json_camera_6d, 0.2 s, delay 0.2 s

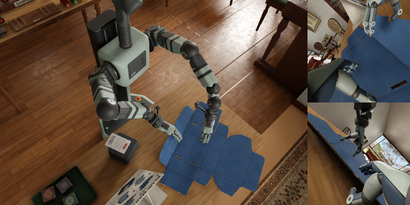R 103 179 1323, 27 64 72, 84 21 -50, 65, tips 13 12 90, 18 89 104, 4 89 105, -10 90 102. L 273 167 1338, 1 48 88, 22 -86 47, 81, tips 12 10 103, 18 -89 104, 3 -90 105, -11 -90 102. Base. Camera 2017, 1 -54 -84
{"right": {"position": [0.103, 0.179, 1.323], "rotation": [0.467, -0.743, 0.480, 0.841, 0.207, -0.500], "gripper": 0.065, "thumb": [0.013, 0.012, 0.090], "index": [0.018, 0.089, 0.104], "middle": [0.004, 0.089, 0.105], "ring": [-0.010, 0.090, 0.102]}, "left": {"position": [0.273, 0.167, 1.338], "rotation": [-0.975, -0.192, 0.111, 0.221, -0.856, 0.466], "gripper": 0.081, "thumb": [0.012, 0.010, 0.103], "index": [0.018, -0.089, 0.104], "middle": [0.003, -0.090, 0.105], "ring": [-0.011, -0.090, 0.102]}, "base": [0.000, 0.000, 0.000]}

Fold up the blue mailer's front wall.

{"right": {"position": [0.115, 0.186, 1.320], "rotation": [0.467, -0.740, 0.484, 0.835, 0.190, -0.516], "gripper": 0.065, "thumb": [0.013, 0.012, 0.090], "index": [0.018, 0.088, 0.104], "middle": [0.004, 0.090, 0.105], "ring": [-0.010, 0.090, 0.102]}, "left": {"position": [0.271, 0.176, 1.347], "rotation": [-0.975, -0.191, 0.112, 0.222, -0.855, 0.469], "gripper": 0.081, "thumb": [0.013, 0.010, 0.104], "index": [0.018, -0.089, 0.104], "middle": [0.003, -0.090, 0.105], "ring": [-0.011, -0.090, 0.102]}, "base": [0.000, 0.000, 0.000]}
